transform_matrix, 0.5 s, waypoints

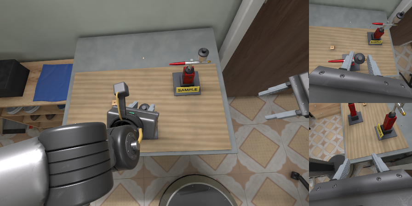R 499 -194 194, 10 66 -74, 99 -14 0, 66. L 547 177 250, 60 -23 -77, -37 -93 0, 40. Camera 386 139 683, 36 1 -93, -17 -98 -8
right matrix: 0.106 0.990 0.096 0.499 0.734 -0.143 0.664 -0.194 0.671 0.000 -0.742 0.194; gripper: 0.066
left matrix: 0.715 -0.366 0.595 0.547 -0.285 -0.930 -0.230 0.177 0.638 -0.005 -0.770 0.250; gripper: 0.040

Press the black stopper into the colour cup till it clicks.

right matrix: 0.105 0.990 0.096 0.499 0.734 -0.142 0.664 -0.194 0.671 0.000 -0.742 0.194
left matrix: 0.716 -0.365 0.595 0.536 -0.278 -0.931 -0.236 0.181 0.640 0.004 -0.768 0.290
